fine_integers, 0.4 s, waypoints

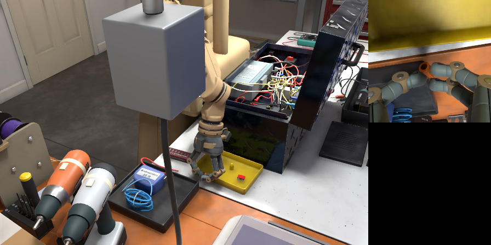R 401 328 32, 32 2 -95, 11 99 5, 2, tips 0 -10 108, 10 7 109, -10 5 109. Camera 991 669 647, -70 -46 -54, -52 85 -5
40084,32822,3155,1690,28160,496,212,0,-1037,10830,967,743,10930,-967,487,10879

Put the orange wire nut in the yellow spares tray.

39335,33495,4133,-2575,28236,1134,0,0,-913,10780,967,467,10793,-967,475,10884
